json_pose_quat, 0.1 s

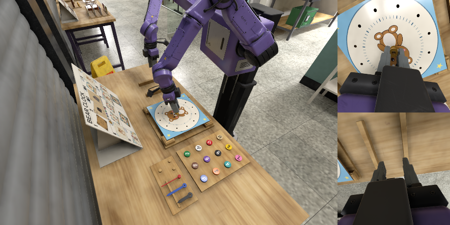R 459 -108 134, 0 1 -100, 17 -99 -1, 40. L 427 208 73, -27 13 -95, 43 90 0, 18. Base. Camera 636 738 646, -21 -65 -73, -95 32 -2
{"right": {"position": [0.459, -0.108, 0.134], "rotation": [0.003, -0.997, -0.083, 0.000], "gripper": 0.040}, "left": {"position": [0.427, 0.208, 0.073], "rotation": [0.149, -0.217, -0.964, -0.032], "gripper": 0.018}, "base": [0.000, 0.000, 0.000]}

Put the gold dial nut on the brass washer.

{"left": {"position": [0.426, 0.208, 0.060], "rotation": [0.155, -0.216, -0.963, -0.036], "gripper": 0.013}}
